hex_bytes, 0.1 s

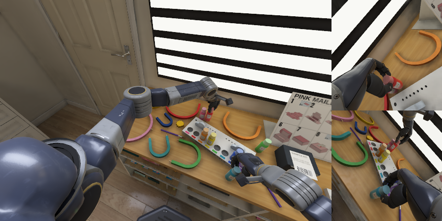R 300 560 191, 0 100 0, 2 0 100, 24, tips 14 26 124, 24 66 125, 6 64 125, -10 43 56, -22 42 51. L 268 529 522, -1 100 0, -71 0 -71, 20, tips 15 -29 124, 23 -63 125, 5 -64 125, -10 -43 56, -22 -42 51. Base. Camera 655, 0 72 70, 100 0 0

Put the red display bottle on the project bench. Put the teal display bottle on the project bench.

800800800800800800AAE7FF7EA80080082580080081F8078007F98188017FD80F7FC80286E800800800F3A7F681880E8008008008007EE80B800800800800800800800800800
